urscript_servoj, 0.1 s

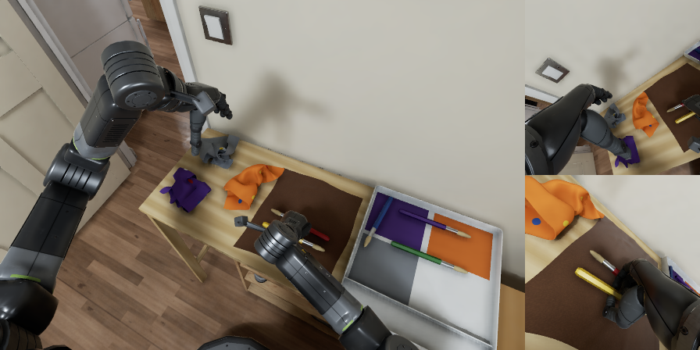R joints 55 15 -73 94 21 -86 70, 497 5 840, 0 -1 -100, 100 0 0, 8, tips 18 31 106, 18 64 108, 7 44 73, -10 40 64, -21 39 58. L joints 82 33 -39 104 55 -115 45, 498 191 1184, 0 0 -100, -100 0 0, 96, tips 15 12 123, 21 -106 124, 4 -106 125, -13 -107 122, -28 -104 102. Torso joints 311. Base. Camera 182 -123 1613, 50 31 -81, 47 -88 -5
servoj([0.9650, 0.2632, -1.2678, 1.6490, 0.3591, -1.4956, 1.2257]) # right
rq_move(234) # right
set_thumb([0.018, 0.031, 0.106]) # right
set_index([0.018, 0.064, 0.108]) # right
set_middle([0.007, 0.044, 0.073]) # right
set_ring([-0.010, 0.040, 0.064]) # right
set_little([-0.021, 0.039, 0.058]) # right
servoj([1.4376, 0.5796, -0.6837, 1.8156, 0.9643, -2.0110, 0.7928]) # left
rq_move(0) # left
set_thumb([0.015, 0.012, 0.123]) # left
set_index([0.021, -0.106, 0.124]) # left
set_middle([0.004, -0.106, 0.125]) # left
set_ring([-0.013, -0.107, 0.122]) # left
set_little([-0.028, -0.104, 0.102]) # left
set_torso([0.311])
set_base([0.000, 0.000, 0.0000])

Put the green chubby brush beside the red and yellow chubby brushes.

servoj([0.9779, 0.2656, -1.2548, 1.6717, 0.3734, -1.5236, 1.2202]) # right
set_index([0.017, 0.063, 0.107]) # right
set_middle([0.007, 0.044, 0.074]) # right
set_ring([-0.010, 0.040, 0.066]) # right
set_little([-0.021, 0.039, 0.059]) # right
